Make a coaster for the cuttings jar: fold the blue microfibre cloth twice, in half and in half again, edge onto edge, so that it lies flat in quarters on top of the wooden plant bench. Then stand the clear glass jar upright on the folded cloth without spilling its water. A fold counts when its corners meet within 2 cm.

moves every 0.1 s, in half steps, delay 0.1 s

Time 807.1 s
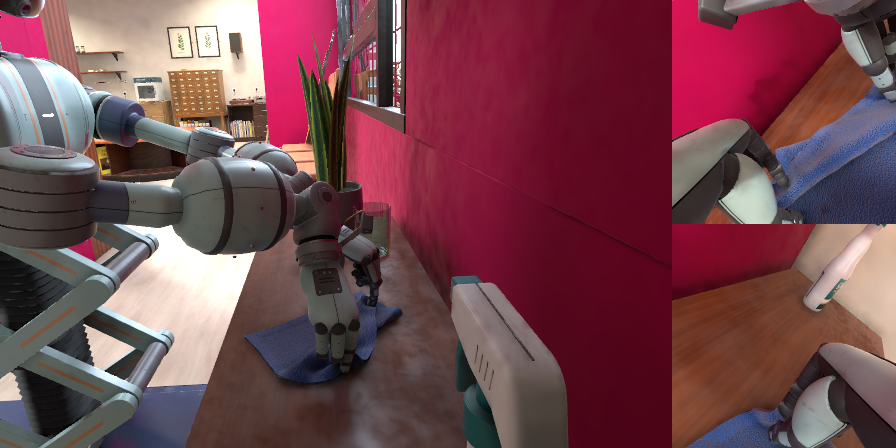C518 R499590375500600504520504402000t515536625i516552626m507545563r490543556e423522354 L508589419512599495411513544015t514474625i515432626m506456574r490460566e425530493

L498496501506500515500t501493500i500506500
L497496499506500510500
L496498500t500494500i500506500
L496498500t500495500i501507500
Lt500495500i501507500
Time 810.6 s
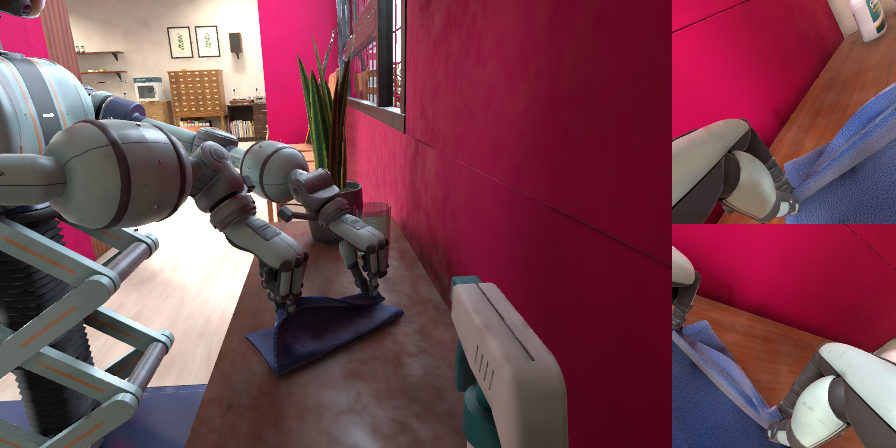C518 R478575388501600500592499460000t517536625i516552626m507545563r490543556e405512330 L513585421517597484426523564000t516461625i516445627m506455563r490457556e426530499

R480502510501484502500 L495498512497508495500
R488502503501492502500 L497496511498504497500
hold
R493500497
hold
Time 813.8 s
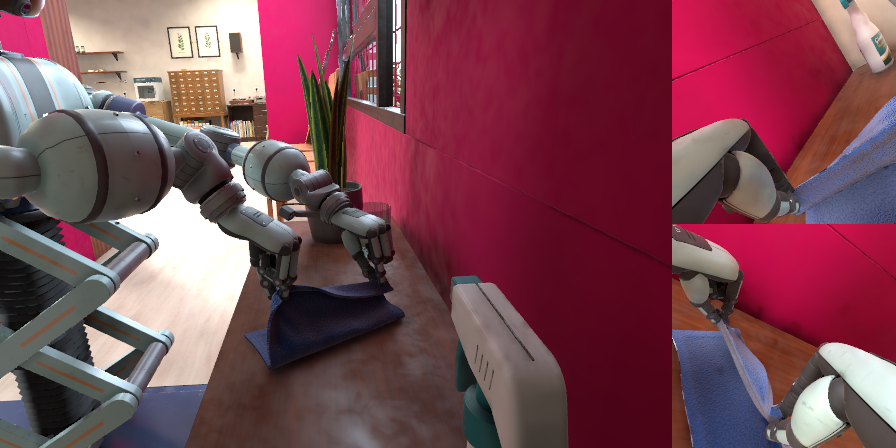C518 R477570389500600500597500475000t518536625i516553626m507545563r490543556e402511327 L517579418529591471433541562000t517461625i516445627m506455563r490457556e426530503

R502518487e509504507 L493506497499498498500
R491522501500498500500 L490508503504502502500
R487518513 L488506512505504504500
R484516516500498500500 L485506514505504504500
R488508512500498500500 L487502513
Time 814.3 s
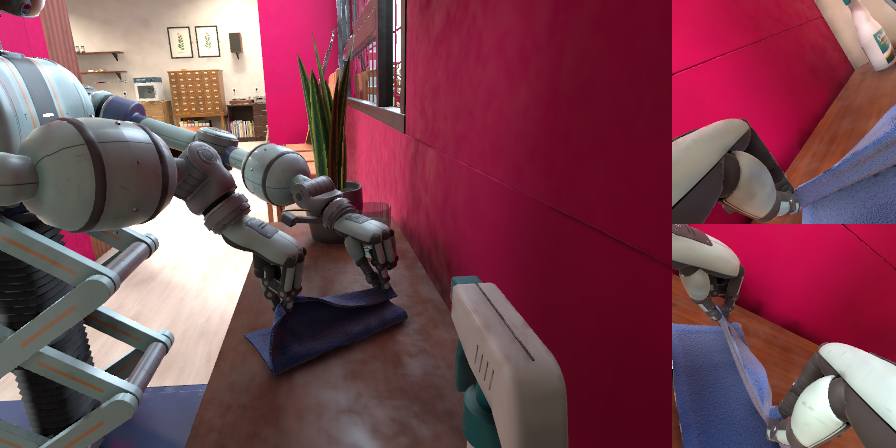C518 R478574388500600500597500476000t518536625i516553626m507545563r490543556e402512327 L518581417529591471434541563000t517461625i516445627m506455563r490457556e426531499

hold
hold
hold
R491510505499500503500 L487498510503500501500
R487518513499496503500 L485502514504502502500
R483526515500494500500 L486504515505504504500
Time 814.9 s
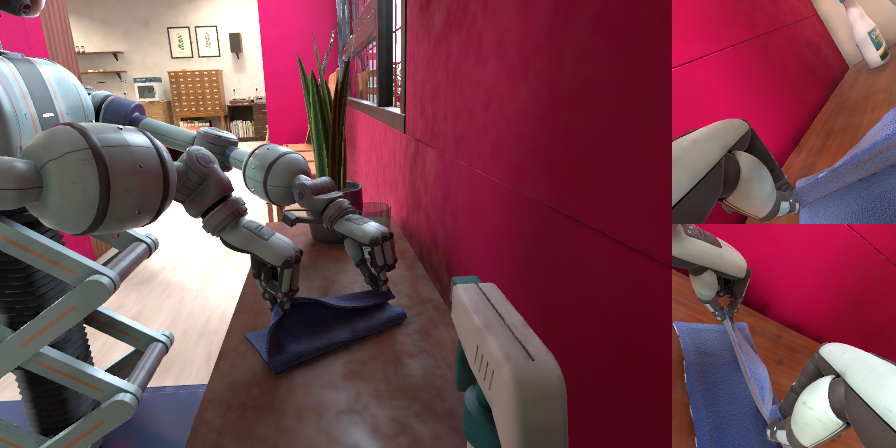C518 R477576391500600500598500478000t518536625i516553626m507545563r490543556e403512328 L517582418527592472434539564000t517461625i516445627m506455563r490457556e426531499

R483528515500492500500 L487504513508506505500
R485528514501492502500 L486502511508506505500
R487528513500492500500 L487502513505506504500
R488524512498494501500 L488502512504504502500
R491520508499496503500 L487500510503504501500
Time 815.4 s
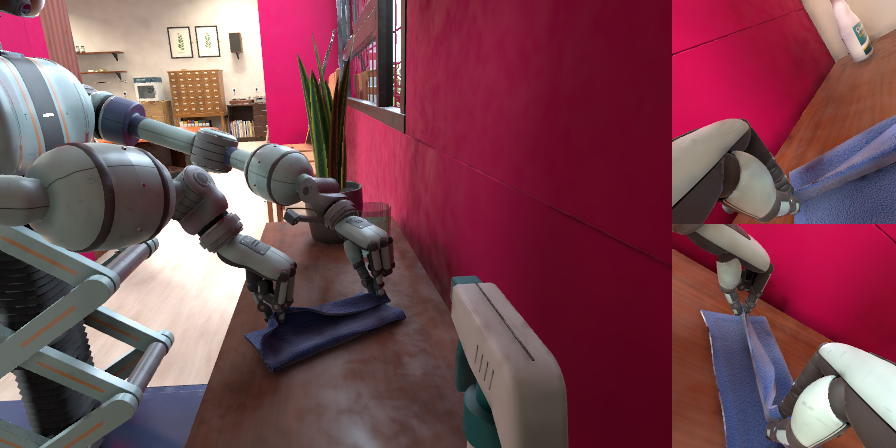C518 R473583395501600500599499486000t518536625i516553626m507545563r490543556e403516329 L516585421521595476436532570000t517461626i516445626m506455563r490457556e425531498

R492512502 L489496509503502501500
R493506500500500500500
R495502499
hold
hold
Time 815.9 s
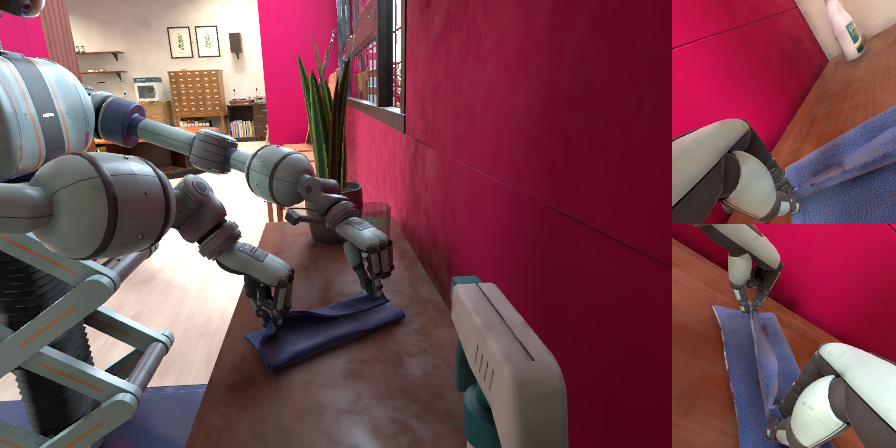C518 R472585396501600500599499488000t518536625i516553626m507545563r490543556e403517329 L515586421520595476437531571000t517461626i516445626m506455563r490457556e425532498

Lt499487495i502514495m500501503r500501502
L491490505t499503498i500498499m500501506r500501505
L491488505t498513499i498484500m500503509r500502509
L492488507t498514499i499484499m500501506r500502508
L490488506t498513499i499486499m500500502r500501505
L488486503t499506500i500496499m500500502r500500502
L490474503t500501500m500500502r500500501
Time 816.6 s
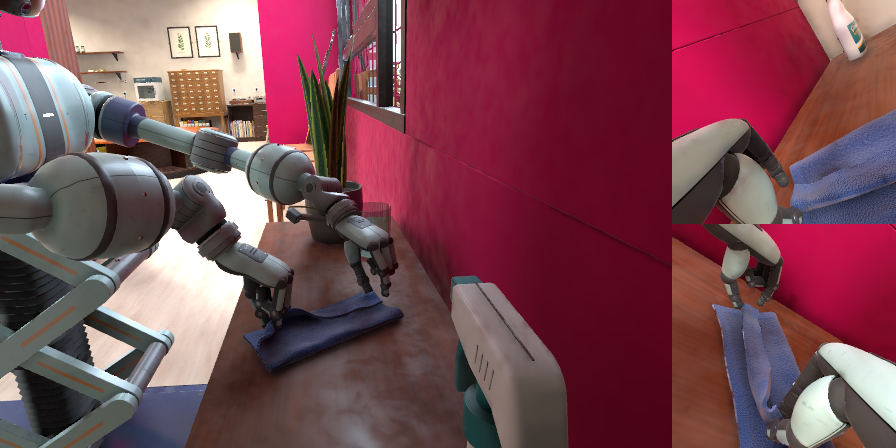C518 R472586396500600500599500488000t518536625i516553626m507545563r490543556e403517329 L516585422520595477437531571015t515474624i515431625m506457571r490460565e426531498

L494460506
L495448512m500499502e507476500
L496444516e509472507
L495448519
L491460517
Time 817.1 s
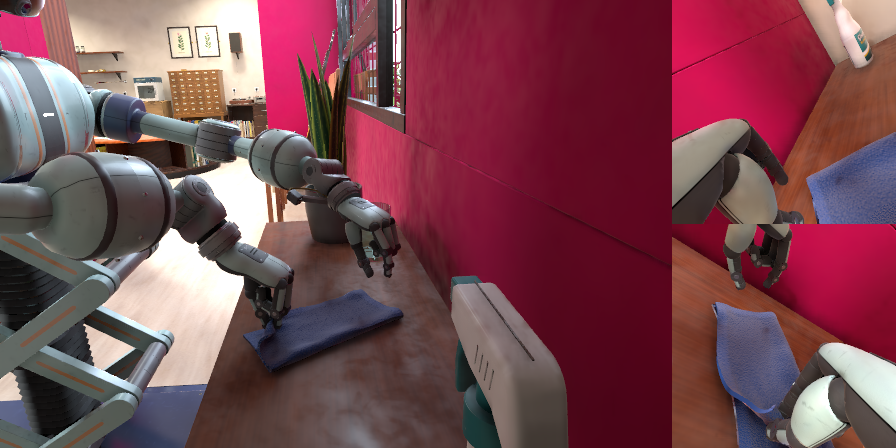C518 R472586396500600500599500487000t518536625i516553626m507545563r490543556e403517329 L517575423520595477437531571017t515476624i515430625m506457574r490460566e428525503

L490476511
L491490505
hold
L491496501
Rt499520493 L490494503500498500500
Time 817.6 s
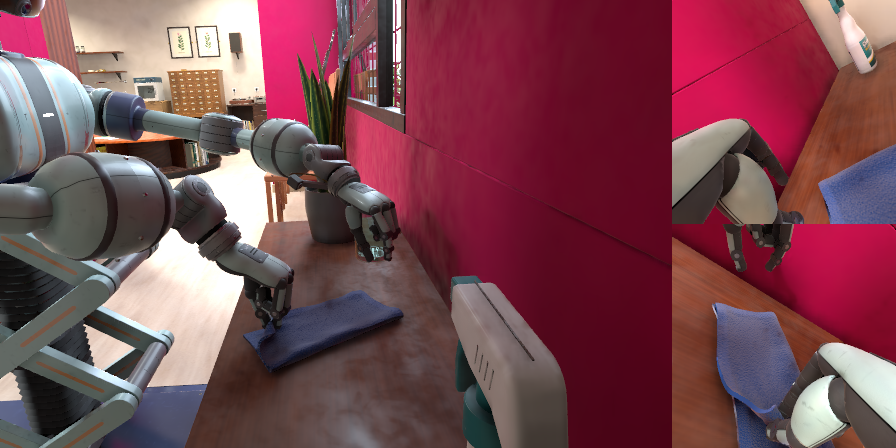C518 R472586396500600500599500487000t518536625i516553626m507545563r490543556e403517329 L517570426520595477437531571017t515476624i515430625m506457574r490460566e428523506

R498496501t499512496i502490496m500500503r500499502 L488488514504494502500
Rt498495499i500508500m500499506r500499505 L485482525507488508500
R498494501t497484499i498520500m499499511r500498509 L481472539510480513500
R497494499t497481500i498522499r500498508 L478468550514474515500
R497492499t498485500i499517499r500499505 L480464556515472517500
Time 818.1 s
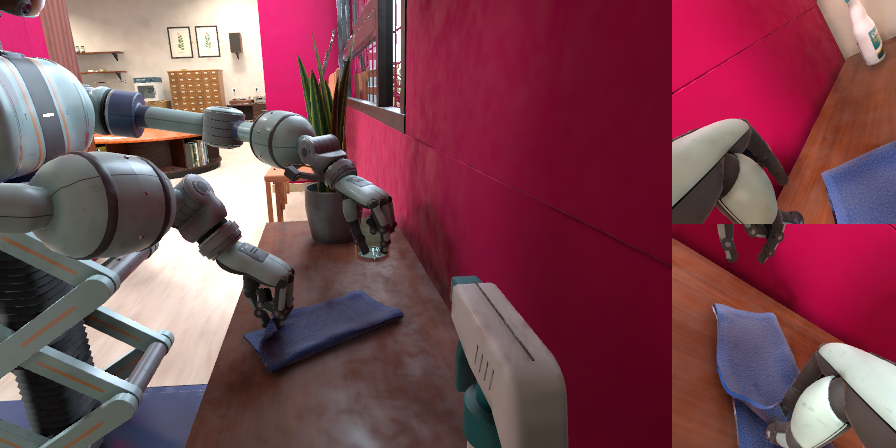C518 R472585396500600500599500487004t517533624i516559626m507544569r490542561e404517329 L515567431517597482429524566017t515476624i515430625m506457574r490460566e429518512

R496490500t500494500i500506499m500500502 L480466556513472518500
R489476502r500500501 L481468553512474516500e502466508
R484462500 L481470551512476516500
R486462499500494500500 L486474539510482513500
R489468497497488499500 L488482526507488508500
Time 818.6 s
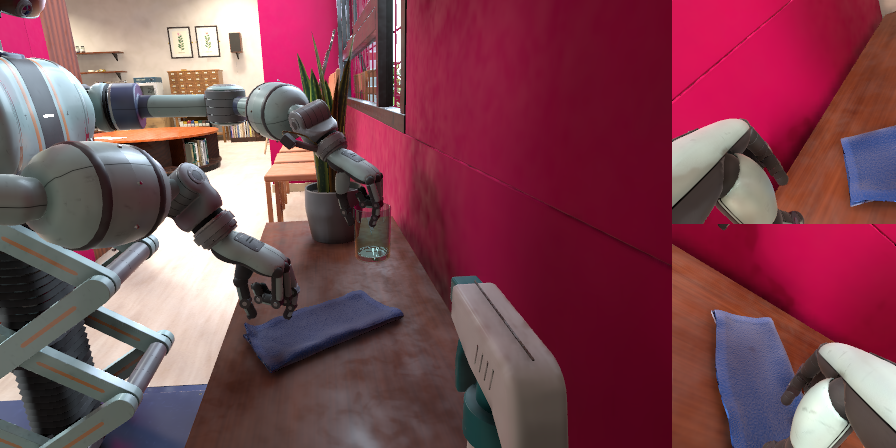C518 R471580396500600500599500487026t515519624i515575625m506543574r490540566e402515328 L511559446504600497412505548017t515476624i515430625m506457574r490460566e430505520

R492484495495480499500 L491490512505492504500
R497494495493472497500
R499500494492466498500
R500502493492466498500e495494496
R502504492493466497500
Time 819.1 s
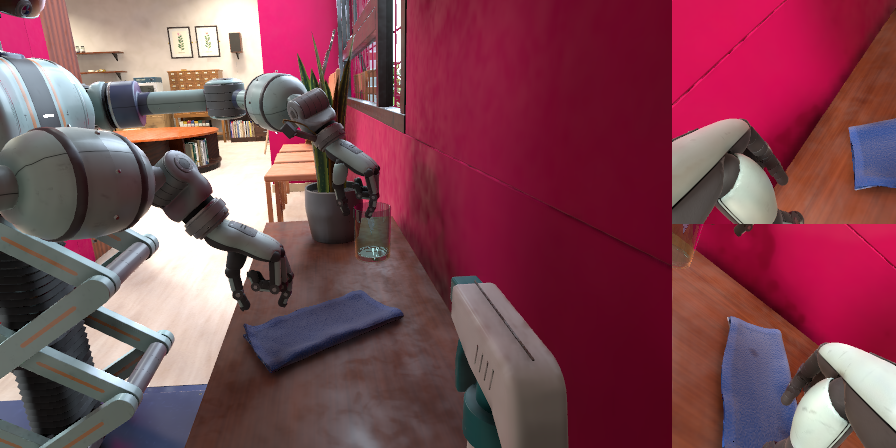C518 R470576395502600495600498509026t515519624i515575625m506543574r490540566e398512325 L509557450500600500409500542017t515476624i515430625m506457574r490460566e430503521

R501506490493466497500
R501508490492466498500
R502504492493470497500
R500502493495476496500
R498500497496484498500
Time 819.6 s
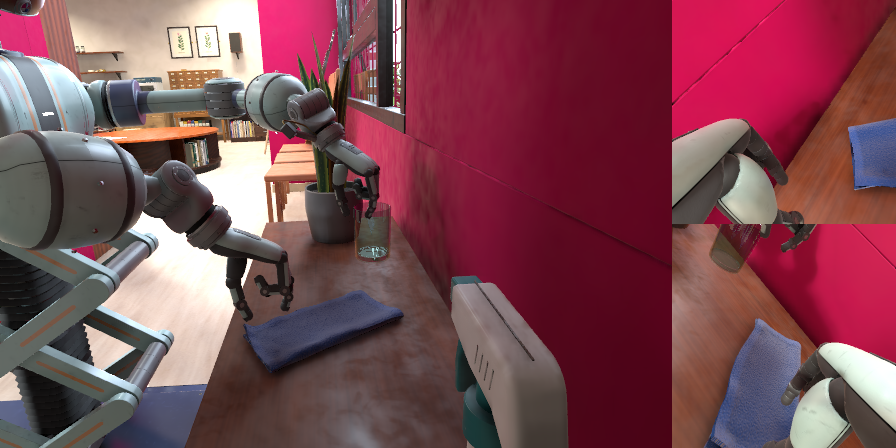C518 R471578392507599490592497540026t515519624i515575625m506543574r490540566e394511322 L509557449500600500409500542017t515476624i515430625m506457574r490460566e430502521

hold
R498498501500498500500
hold
hold
hold
hold
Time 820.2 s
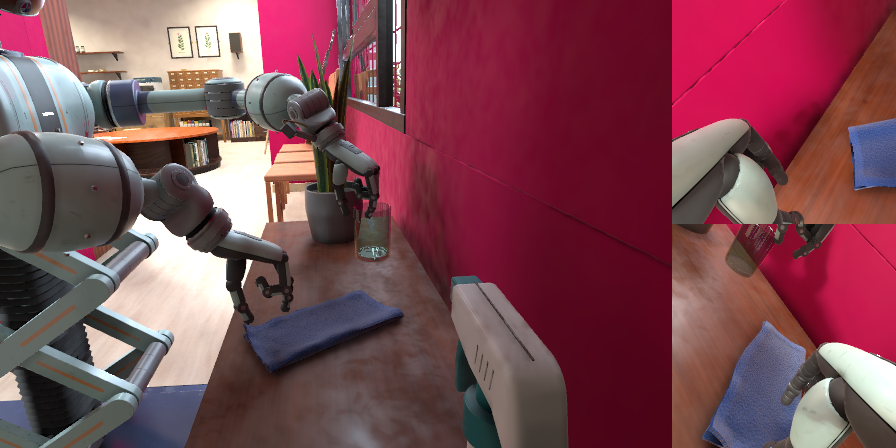C518 R471578392509599489588497547026t515519624i515575625m506543574r490540566e394510321 L509557449500600500409500542017t515476624i515430625m506457574r490460566e430502521

hold
R497500499
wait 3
R495520499
R492540495
R492546495
R495538499500500500500
R496534500
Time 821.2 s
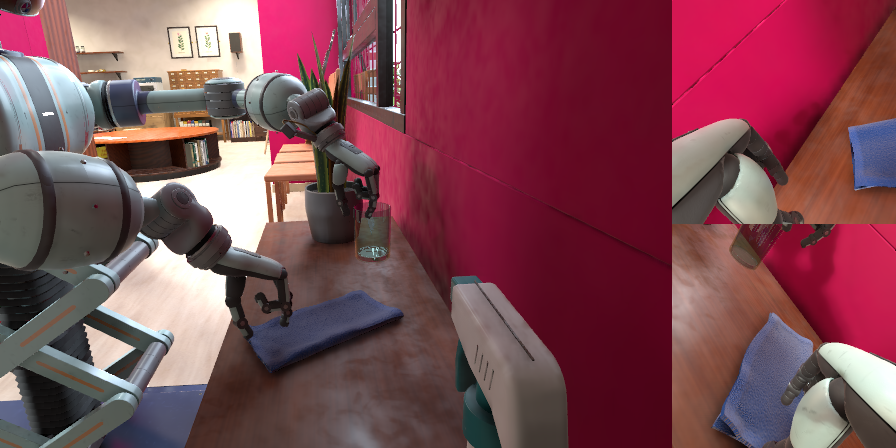C518 R470586391509599489588497547026t515519624i515575625m506543574r490540566e394514322 L509557449500600500409500542017t515476624i515430625m506457574r490460566e430502521

R497528499
R497516499
hold
Rt500501500i500500501 L496498500
hold
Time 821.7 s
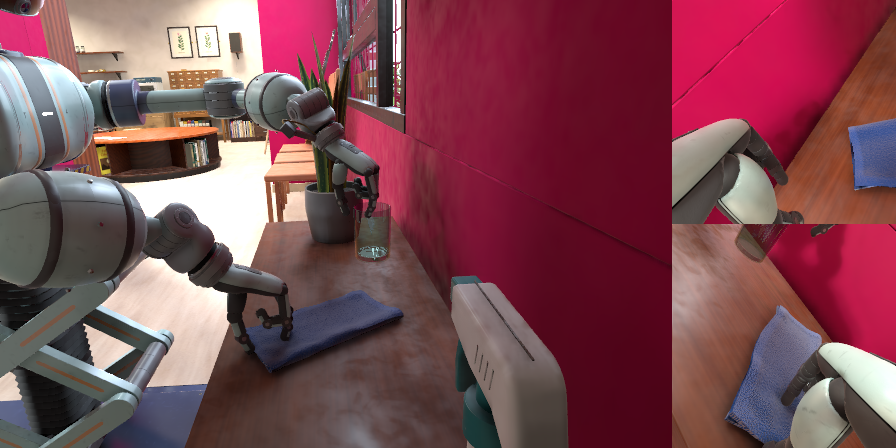C518 R470590391510599490588496547025t515519624i515574625m506543574r490540566e394516322 L509557450500600500409500542017t515476624i515430625m506457574r490460566e430502521

Rt500502500
Rt500505500i500497500
Rt500505500i500495500
Rt500505500
Rt500504500i500495500
Rt500504500i500494500
Rt500504500
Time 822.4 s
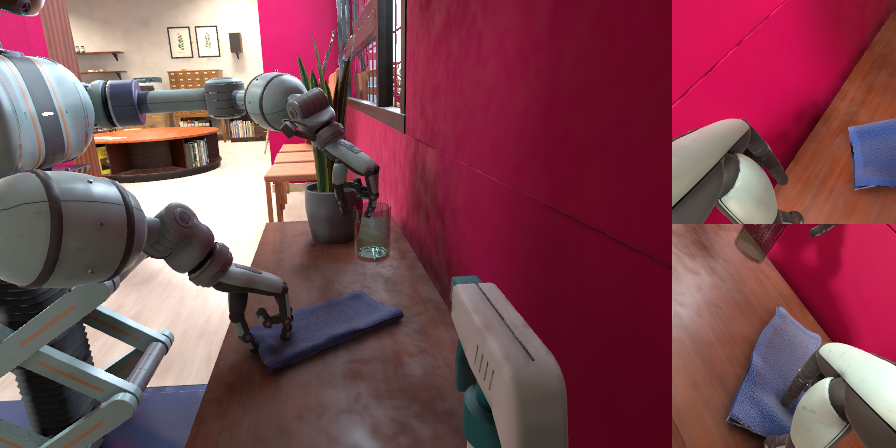C518 R470590391510599490588496547018t515526624i515573626m506543574r490540566e394516322 L509557450500600500409500542017t515476624i515430625m506457574r490460566e430502521

Rt500504500i501493500
Rt500504500i501497499
Rt500504500
Rt500504500
Rt500504500i500499500
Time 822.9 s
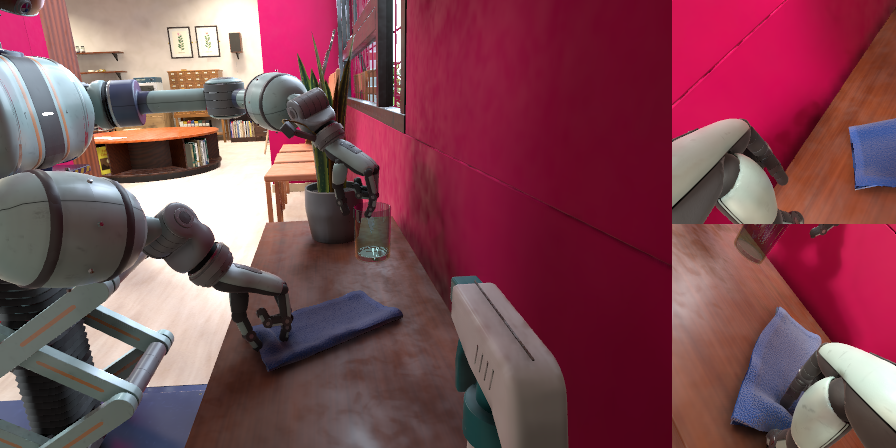C518 R471590391510599490588496547012t515531624i515571625m506543574r490540566e394516322 L509557450500600500409500542017t515476624i515430625m506457574r490460566e430502521

Rt500504500i501500500
Rt500504500
Rt500504500
Rt500504500i500501500
Rt500504500
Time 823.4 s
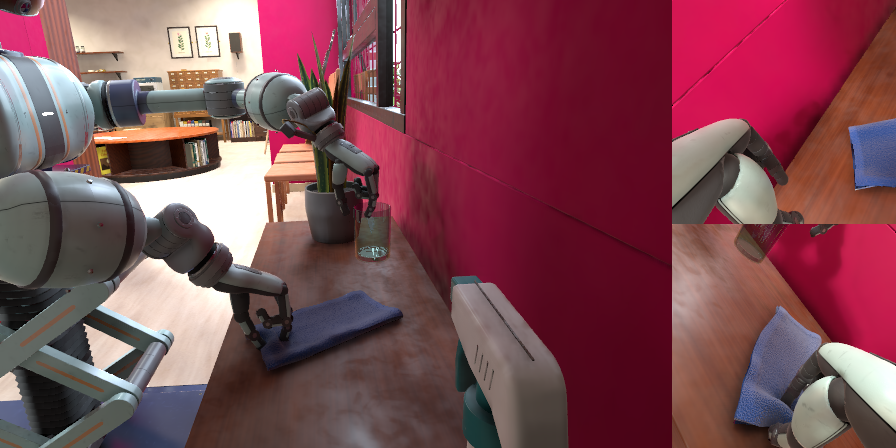C518 R470590391510599490588496547007t515536625i515572625m506543574r490540566e394516322 L509557450500600500409500542017t515476624i515430625m506457574r490460566e430502521

Rt500505500
Rt500505500
Rt500506500
Rt500506499
hold
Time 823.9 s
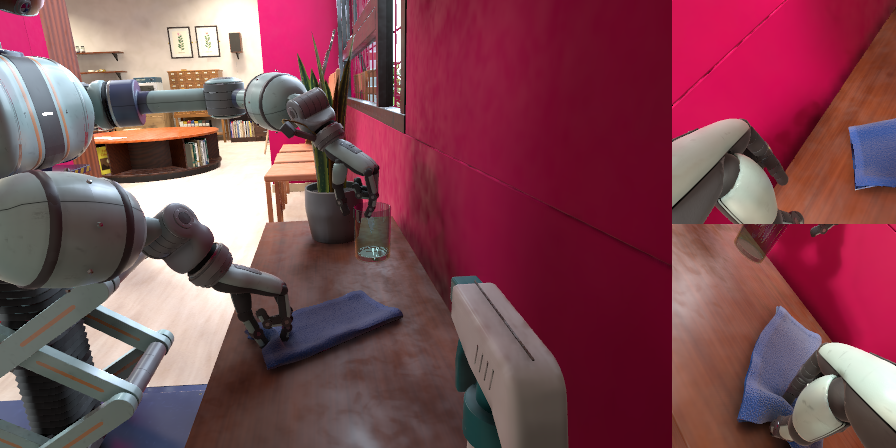C518 R470590391510599490588496547002t515542625i515573625m506543574r490540566e394516322 L509556450500600500409500542017t515476624i515430625m506457574r490460566e430502521

Ri501497500
Rt501510495i502489498m500500497r500500498
Rt502518491i503480495r500500497
Rt502519490i503478494m500500497
Rt502517492m500500497r500500497
Ri502481495m500500497r500500497
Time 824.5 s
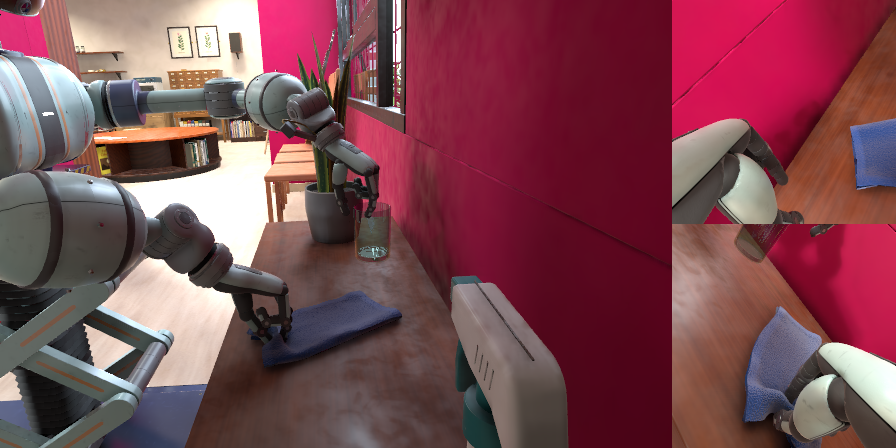C518 R471590391510599490588496547000t516549622i516570624m506543571r490540563e394516322 L509557450500600500409500542017t515476624i515430625m506457574r490460566e430502521

Rm500500497
Rm500500497r500500497
Rm500500497
R496502498m500500497r500501497
R500486500m500500497e521488511
R505468504r500501498e523480512
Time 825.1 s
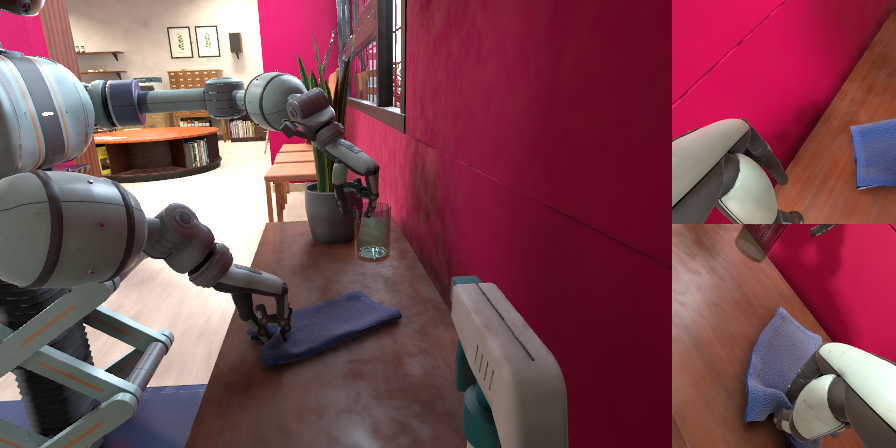C518 R470590391510599490588496547000t516549622i515570624m506544566r490541559e394516322 L509557450500600500409500542017t515476624i515430625m506457574r490460566e430502521

R513452511i503481495m500501498r500501498e524484513
R519446517
R531446526t502517492m500501499r499501499
R544448535499500503500
R552460541
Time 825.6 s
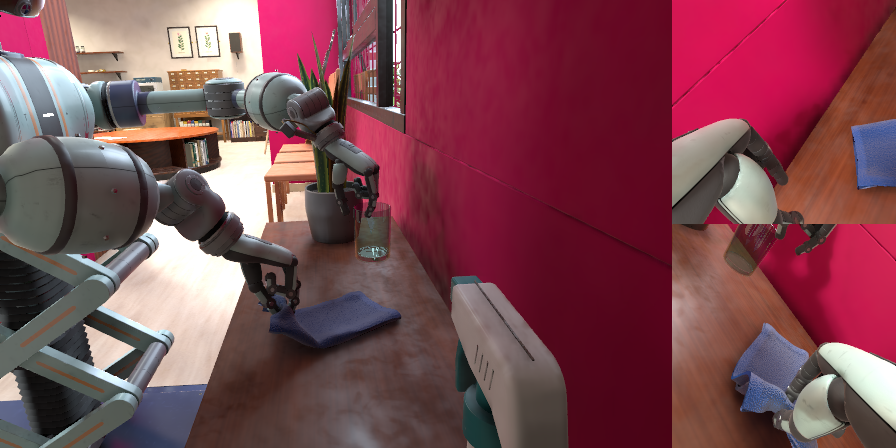C518 R476579395509599489588497547000t516549623i515569624m506545563r490542556e398510324 L509556449500600500409500542017t515476624i515430625m506457574r490460566e430502521

R558476547498500501500r500501500
R560496546498500501500
R556510543
R545516536
R530514524500500500500
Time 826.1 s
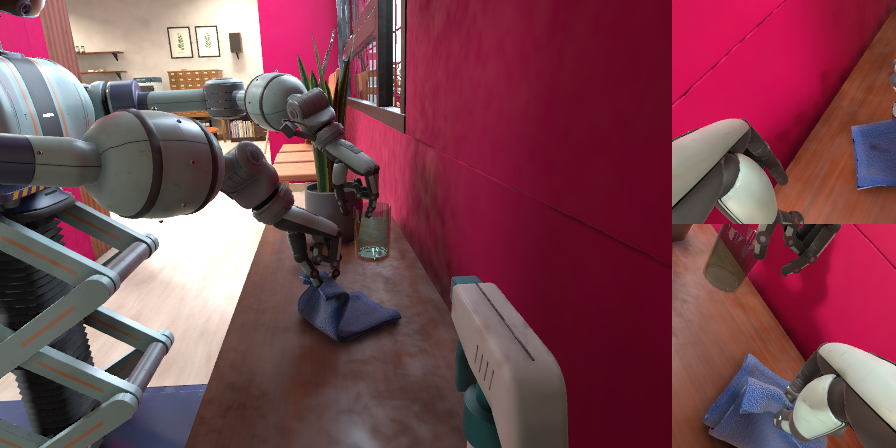C518 R493575408506599488588500547000t516548623i515569625m506545563r490543556e415509340 L509557449500600500409500542017t515476624i515430625m506457574r490460566e430503521

R513508511
R502502503
hold
hold
R507510503
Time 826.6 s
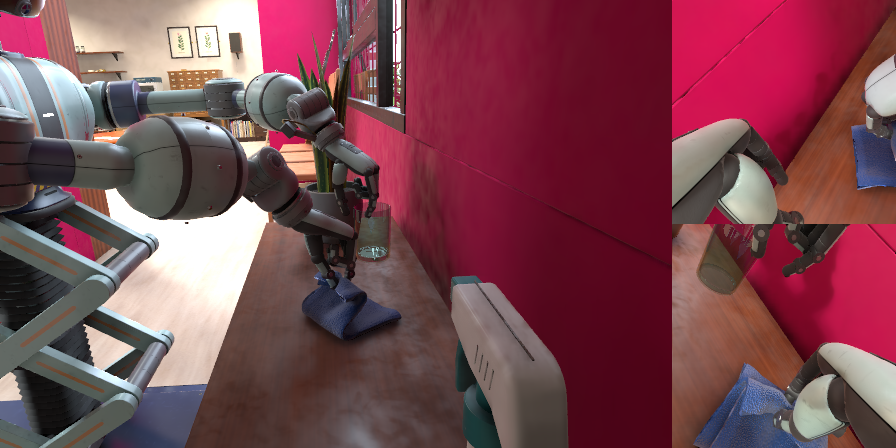C518 R496577410506599488588500547000t516548623i515569624m506545563r490543556e417510342 L509557449500600500409500542017t515476624i515430625m506457574r490460566e430503521

R517522506
R520528509
R517528509
R512524505
R507520503
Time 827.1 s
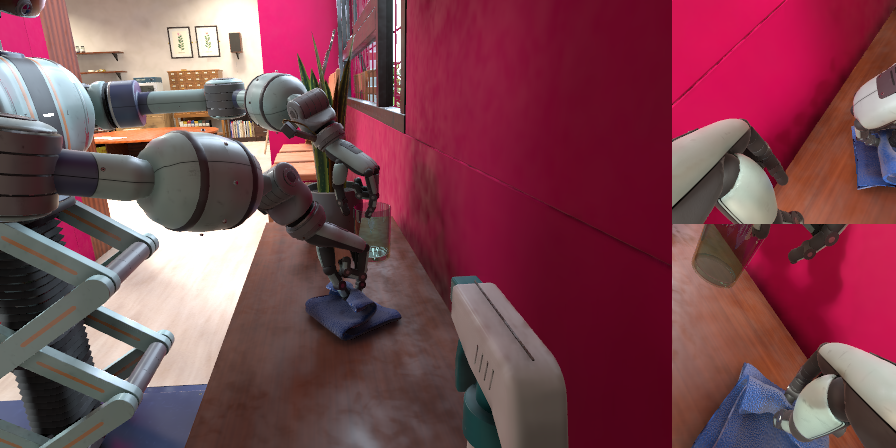C518 R501584412506599488588500547000t516548623i515569625m506545563r490543556e420513346 L509557449500600500409500542017t515476624i515430625m506457574r490460566e430503521

R503510501
hold
hold
hold
Rt501513494i502484496m500500501r500499501 L499498505500492500500
R498496501t500495500i501494499m500499505r500498504 L501496513500484500500
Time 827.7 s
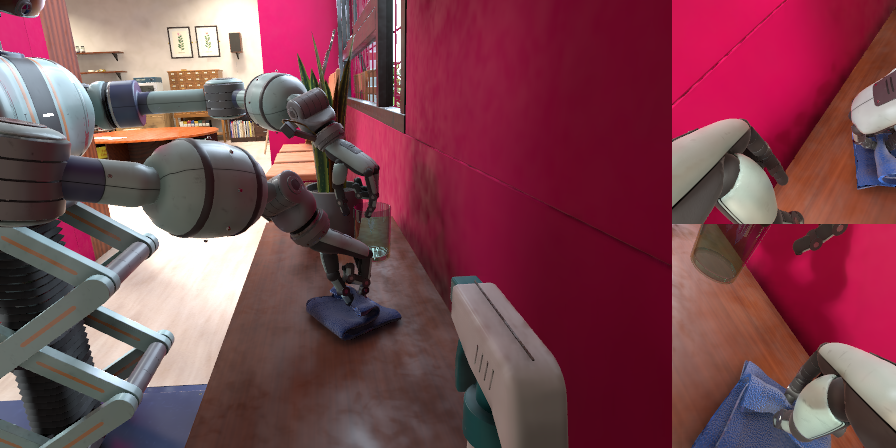C518 R502586412506599488589500547000t516548623i515569625m506545563r490543556e421515348 L510557450500600500408500540017t515476624i515430625m506457574r490460566e430502521

R498494501t500476502i500506501m500501507r501496507 L502494520500474500500
Rt500470502i500510501m500499509r500499506 L504494523500468500500
R496492500t499468500i499513501m500498505r500499506 L505494525502466499500
R498486501t499482499i499507500m500499505r500500504 L506494526502464499500
R505470504t499493500i500502500m500500502 L505494527500462500500
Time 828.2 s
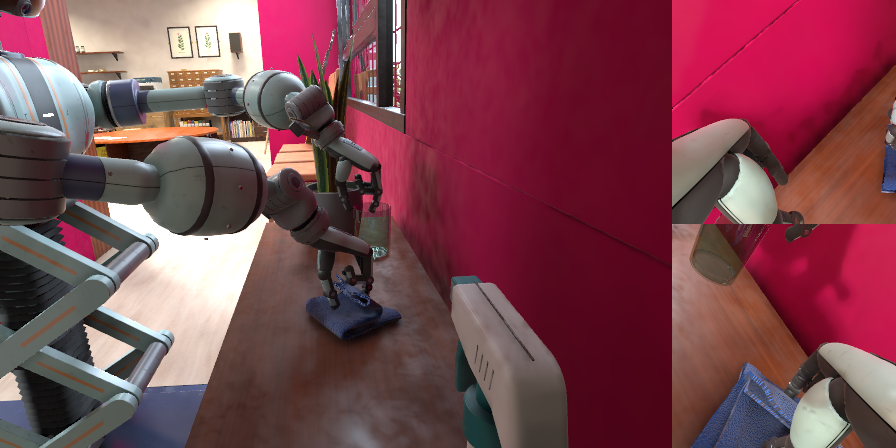C518 R502584412506599488589500547030t515517625i515579626m506543572r490540564e421514348 L511556455500600500401500516017t515476624i515430625m506457574r490460566e429501521

R507456508 L504494526500464500500
R501450502 L505494525500464500500e502502471
R491448489t500501500 L505494525502464499500e503502466
R466456462504502502500 L505492525502464499500e504506463
R443468439507504503500 L504494526500464500500e504508463
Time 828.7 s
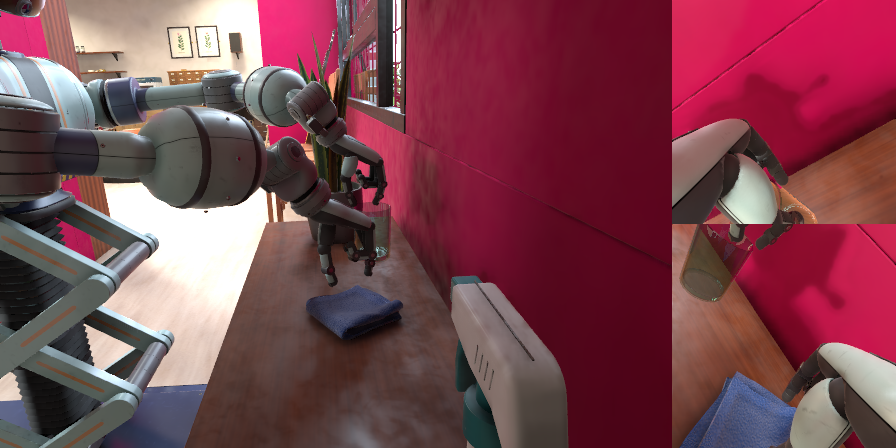C518 R503573411506599489589500547033t515514625i515580626m506543574r490540566e421509347 L514555462500600500402500481017t515476624i515430625m506457574r490460566e430498518

R430472425507504503500 L504494526500464500500
R428472422507504503500 L505494525502464499500
R427474425505504504500e435490441 L505494525502464499500
R427476425505504504500e433490446 L504494526500464500500
R426474423505504504500e427496451 L502494527500464500500
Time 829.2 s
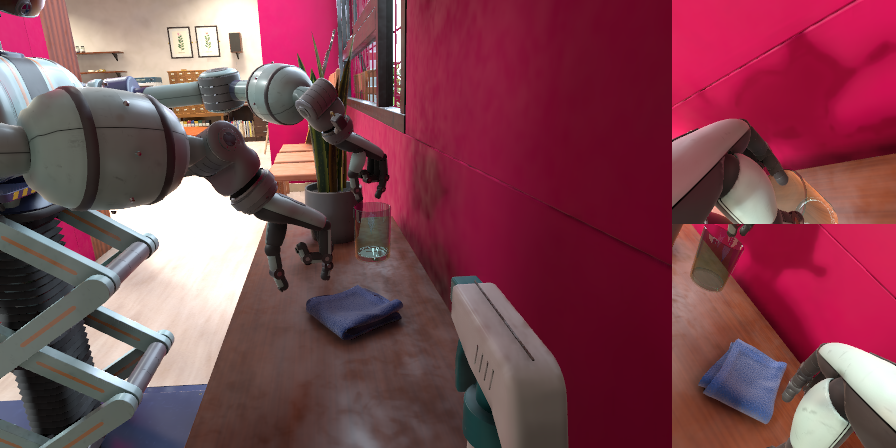C518 R484565391503600494590500543033t515514625i515580626m506543574r490540566e402506327 L517553469500600500414500448017t515476624i515430625m506457574r490460566e430498512

R428474422507504503500e425500456 L502494527500464500500
R429476423507504503500 L504494526502466499500e499532436
R435476429505504504500 L501496525502468499500
R450482446 L498500520500474500500
R465484465504502502500 L497494514500482500500
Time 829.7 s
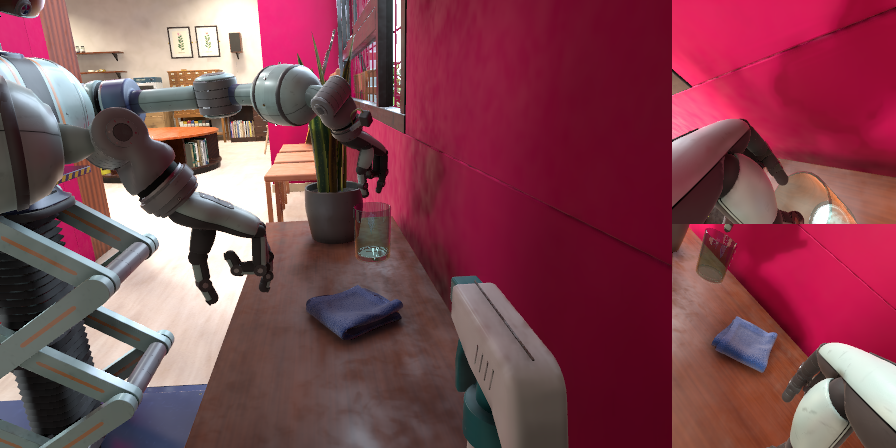C518 R466559371501600499592500539033t515514625i515580626m506543574r490540566e376505313 L519553476500600500435500424017t515476624i515430625m506457574r490460566e430500503

R480494482 L491498508
hold
R498498501
hold
hold
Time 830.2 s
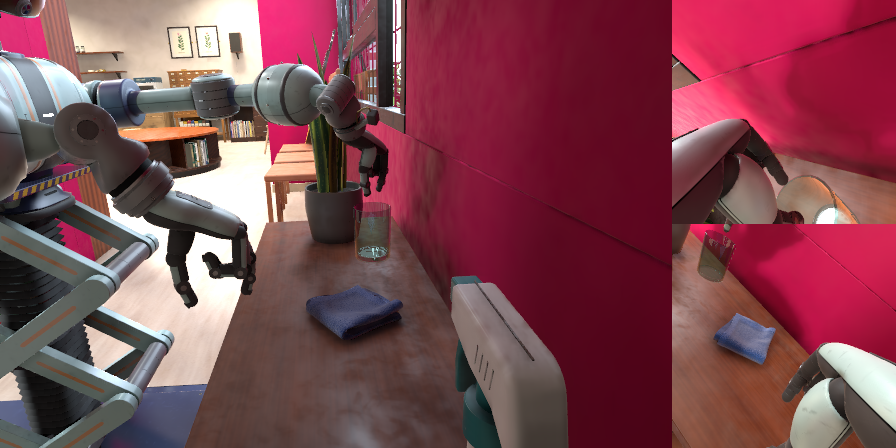C518 R463558368500600501592500539033t515514625i515580626m506543574r490540566e369505311 L519552477499600500440500420017t515476624i515430625m506457574r490460566e429501499

Lt500504501i500495501m500500504r500500501
Lt500515502i500486502m499496521r500502513
Lt500526501i501472501m497475543r498488540
Lt500531498i503472498m496452544r497459553
Lt500524496i506481497m499443529r497433540
Lt500513497i505491498m501459510r499449518
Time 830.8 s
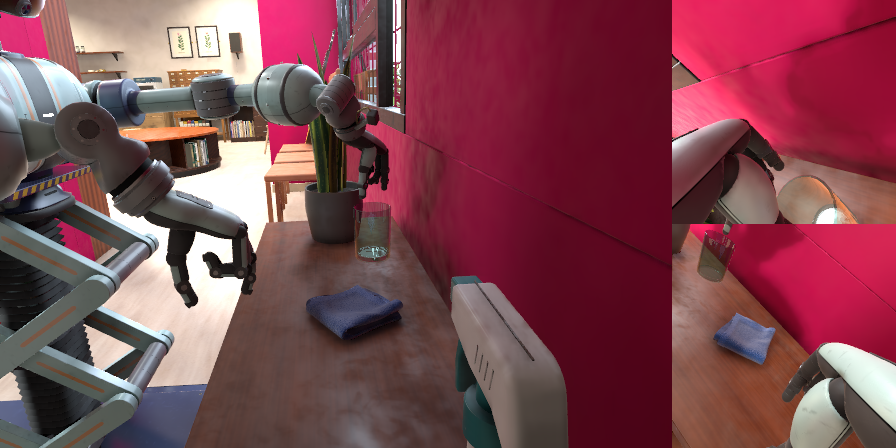C518 R463558368500600501592500539033t515514625i515580626m506543574r490540566e370505311 L519552477499600500440500420064t515499626i516403627m503436616r488451605e429501499

Li503493498m501480501r501473502
Lm500493500r501489498
hold
hold
hold
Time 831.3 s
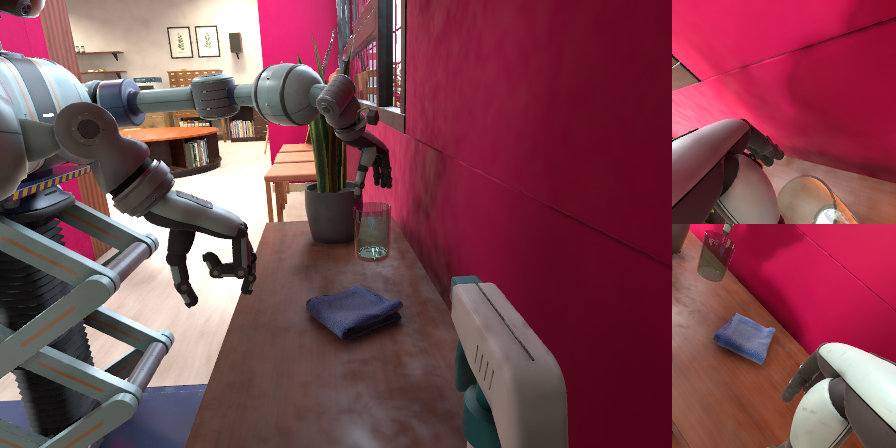C518 R463558368500600501592500539033t515514625i515580626m506543574r490540566e370505311 L519552477499600500439500420096t515512623i521396625m504394626r488393621e429501499

hold
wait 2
L489516504
L490532506
L491538508
L490536506
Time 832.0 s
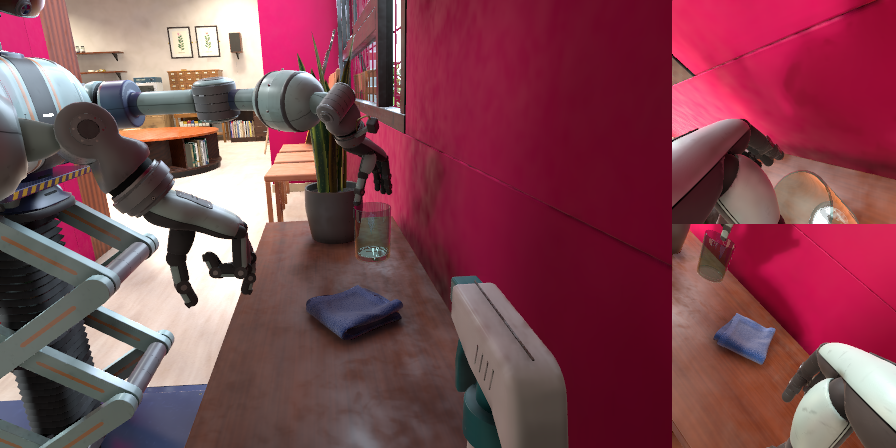C518 R463558368500600501592500539033t515514625i515580626m506543574r490540566e370505311 L519557478499600500439500420096t515512623i521396625m504394626r488393621e430503499

L489534504
L489530504
L488528503
L489524502
L489514502
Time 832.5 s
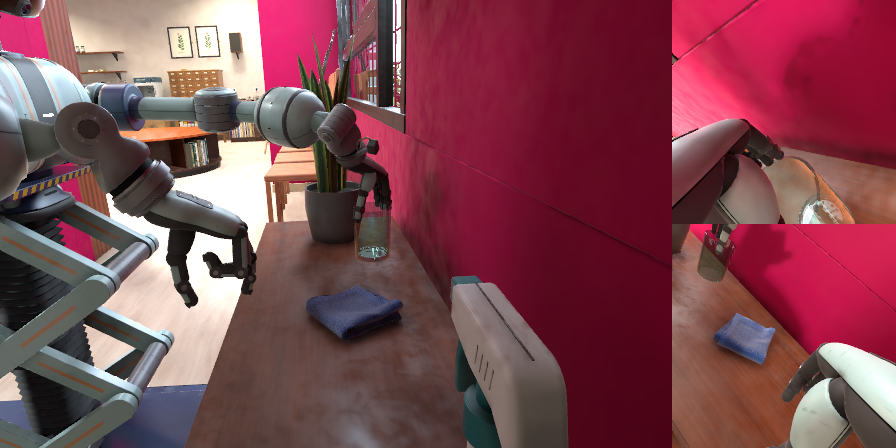C518 R463558368500600501592500539033t515514625i515580626m506543574r490540566e370505311 L519566478499600500440500420096t515512623i521396625m504394626r488393621e430508499

hold
hold
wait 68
Lt500494502i500501501m500501500r500502500
Lt500490502i500504501m500504500r500505500
Lm500505500r500506500
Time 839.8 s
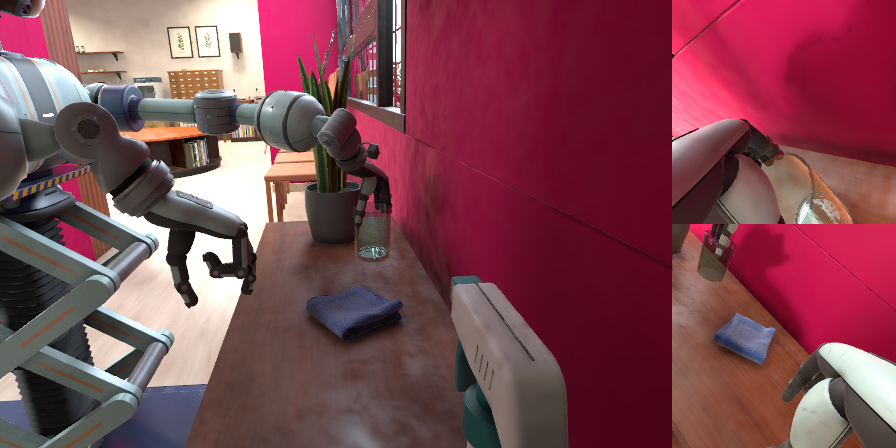C518 R463558368500600501592500539033t515514625i515580626m506543574r490540566e370505311 L519568478499600500440500420096t515511623i521396625m504394626r488393621e429510498

Lt500499500i500505500r500506500
Li500504500m500504500r500506500
Li500504500m500504500r500506500
Li500504500m500504500r500506500
Li500504500m500505500r500506500
